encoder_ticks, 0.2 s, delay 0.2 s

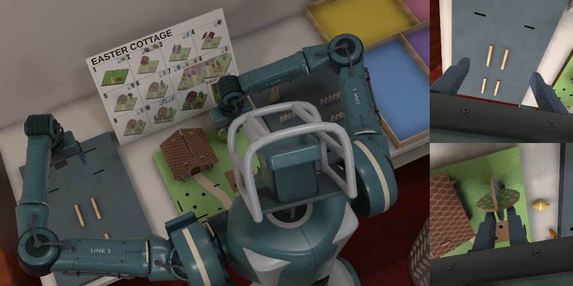R joints 100 22 -106 104 -84 76 80, 412 -44 118, -1 0 -100, 0 -100 0, 18. L joints 127 68 -124 93 -77 90 21, 451 419 216, 0 0 -100, 1 -100 0, 90. Torso joints 376. Base. Camera -360 291 1614, 45 -16 -88, -41 -91 -4
3183,2299,845,3227,1097,2917,2955,18,3490,2816,632,3104,1174,3067,2292,90,376,0,0,2048

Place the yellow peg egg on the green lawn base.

3218,2302,878,3225,1140,2956,2946,18,3490,2816,632,3104,1174,3067,2292,90,376,0,0,2048
